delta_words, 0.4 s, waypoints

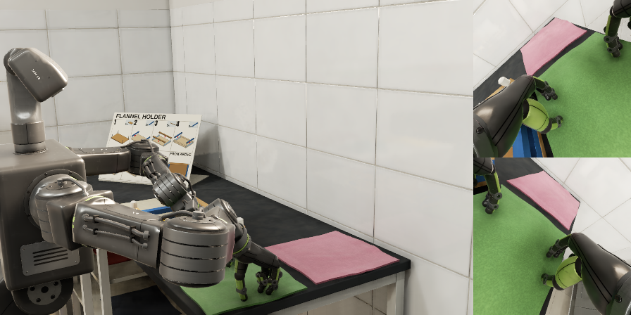R 22 532 1075, -4 100 6, 84 1 54, 38, tips 15 20 125, 24 68 126, 7 78 125, -10 40 66, -21 39 59. L -62 532 1237, 2 100 -7, -92 -1 -39, 38, tips 15 -21 125, 24 -70 125, 7 -78 125, -10 -40 66, -21 -39 59. Base. Camera 549, -1 21 98, 100 3 0

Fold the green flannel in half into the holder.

R left 2 down 4 near 1 tipaway 0 close 7t500502499i500490499m500499500r500500500l500500499 L left 1 down 4 near 1 tipleft 1 close 20t500493500i500507500m500501501r500500500l500500500 B500500500
